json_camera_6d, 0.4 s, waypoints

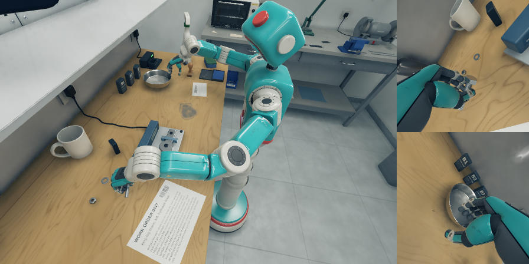R -117 -291 905, -6 68 73, -98 -16 7, 34, tips 10 9 82, 14 53 83, 3 53 83, -8 54 80, -18 55 72. L -197 144 510, -7 68 73, 99 16 -6, 3, tips 11 -23 82, 14 -36 83, 2 -35 82, -8 -33 80, -18 -32 72. Camera 1550, 6 -68 -73
{"right": {"position": [-0.117, -0.291, 0.905], "rotation": [-0.165, 0.717, -0.678, -0.984, -0.161, 0.070], "gripper": 0.034, "thumb": [0.010, 0.009, 0.082], "index": [0.014, 0.053, 0.083], "middle": [0.003, 0.053, 0.083], "ring": [-0.008, 0.054, 0.080], "little": [-0.018, 0.055, 0.072]}, "left": {"position": [-0.197, 0.144, 0.510], "rotation": [0.157, -0.716, 0.681, 0.985, 0.159, -0.059], "gripper": 0.003, "thumb": [0.011, -0.023, 0.082], "index": [0.014, -0.036, 0.083], "middle": [0.002, -0.035, 0.082], "ring": [-0.008, -0.033, 0.080], "little": [-0.018, -0.032, 0.072]}}

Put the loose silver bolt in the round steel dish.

{"right": {"position": [-0.117, -0.292, 0.905], "rotation": [-0.165, 0.716, -0.678, -0.984, -0.162, 0.069], "gripper": 0.034, "thumb": [0.010, 0.008, 0.082], "index": [0.014, 0.053, 0.083], "middle": [0.003, 0.053, 0.083], "ring": [-0.008, 0.053, 0.080], "little": [-0.018, 0.055, 0.072]}, "left": {"position": [-0.176, 0.024, 0.607], "rotation": [0.219, -0.702, 0.678, 0.974, 0.201, -0.106], "gripper": 0.000, "thumb": [0.008, -0.039, 0.075], "index": [0.013, -0.026, 0.078], "middle": [0.003, -0.032, 0.081], "ring": [-0.008, -0.030, 0.079], "little": [-0.018, -0.032, 0.072]}}
